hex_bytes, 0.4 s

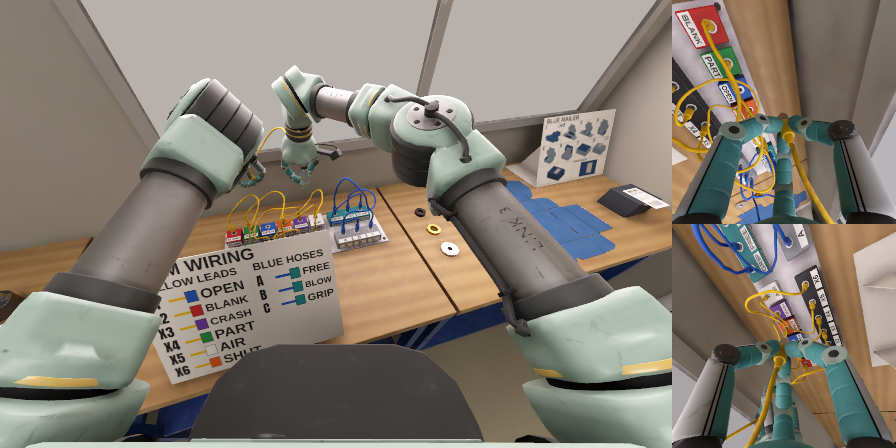R -95 372 528, -8 98 20, -67 9 -73, 7, tips 0 -13 144, 8 5 143, -10 5 143. L -268 426 608, 7 93 36, -55 -27 79, 7, tips 0 14 144, 9 -5 143, -10 -5 143. Base. Head 0 46. Camera 644, 0 72 69, 100 0 0

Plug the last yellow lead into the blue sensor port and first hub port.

8067E67058037F77F2DD18008008008008008008008008008C26DAACA80E8157E4DB1800800800800800800800800800800800800800800
